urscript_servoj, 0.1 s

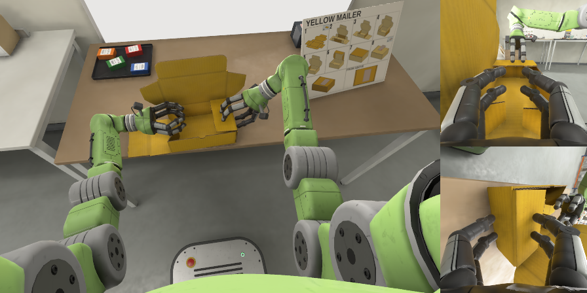R joints 10 6 63 29 90 -130 -47, 562 -113 808, -2 67 -74, -3 74 68, 62, tips 19 -38 147, 18 40 146, -18 39 147, -18 -38 146. L joints 14 19 29 29 131 -126 30, 570 65 834, 4 -100 -2, -100 -4 -2, 26, tips 19 21 147, 18 -21 147, -18 -21 146, -18 21 146. Torso joints 599. Base. Camera 97 -9 1429, 49 -7 -87, -13 -99 0
servoj([0.1737, 0.1075, 1.0919, 0.5019, 1.5720, -2.2751, -0.8152]) # right
rq_move(129) # right
set_thumb([0.019, -0.038, 0.147]) # right
set_index([0.018, 0.040, 0.146]) # right
set_middle([-0.018, 0.039, 0.147]) # right
set_ring([-0.018, -0.038, 0.146]) # right
servoj([0.2410, 0.3342, 0.5130, 0.5036, 2.2827, -2.2035, 0.5311]) # left
rq_move(203) # left
set_thumb([0.019, 0.021, 0.147]) # left
set_index([0.018, -0.021, 0.147]) # left
set_middle([-0.018, -0.021, 0.146]) # left
set_ring([-0.018, 0.021, 0.146]) # left
set_torso([0.599])
set_base([0.000, 0.000, 0.0000])

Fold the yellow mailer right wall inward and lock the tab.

servoj([0.1744, 0.1152, 1.0844, 0.4981, 1.5709, -2.2745, -0.8187]) # right
rq_move(130) # right
set_index([0.018, 0.039, 0.146]) # right
set_middle([-0.018, 0.038, 0.147]) # right
set_ring([-0.018, -0.039, 0.146]) # right
servoj([0.2407, 0.3494, 0.4891, 0.4853, 2.2914, -2.2068, 0.5162]) # left
set_middle([-0.018, -0.021, 0.147]) # left
set_ring([-0.018, 0.022, 0.146]) # left
